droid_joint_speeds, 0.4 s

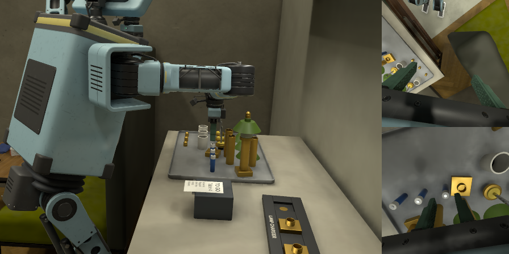R joints 107 30 -102 95 -92 78 -73, 496 -131 922, 0 0 -100, 67 74 0, 37. L joints 4 139 37 119 138 -79 47, 353 249 1213, 0 0 -100, 0 100 0, 110. Torso joints 469. Base. Camera -516 -1195 1382, 62 73 -28, 77 -64 4

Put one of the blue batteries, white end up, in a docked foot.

[-0.04, 0.00, -0.02, -0.03, -0.03, -0.03, -0.01, 0.64, 0.00, 0.00, 0.00, 0.00, 0.00, 0.00, 0.00, 0.00, 0.000, 0.000, 0.000, 0.000]
